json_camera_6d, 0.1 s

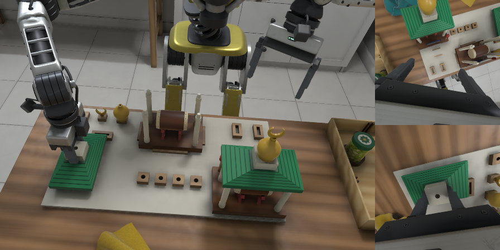R -280 63 748, -6 65 76, 4 -76 65, 45. L 202 -98 686, -24 82 52, -84 -44 31, 110. Base. Camera 701, 6 -65 -76
{"right": {"position": [-0.280, 0.063, 0.748], "rotation": [-0.997, -0.070, -0.021, 0.039, -0.759, 0.650], "gripper": 0.045}, "left": {"position": [0.202, -0.098, 0.686], "rotation": [-0.479, 0.360, -0.800, -0.843, -0.441, 0.307], "gripper": 0.110}, "base": [0.000, 0.000, 0.000]}

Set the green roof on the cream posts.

{"right": {"position": [-0.277, 0.045, 0.728], "rotation": [-0.998, -0.032, -0.054, -0.011, -0.761, 0.648], "gripper": 0.020}, "left": {"position": [0.202, -0.098, 0.686], "rotation": [-0.479, 0.360, -0.800, -0.843, -0.441, 0.307], "gripper": 0.110}, "base": [0.000, 0.000, 0.000]}
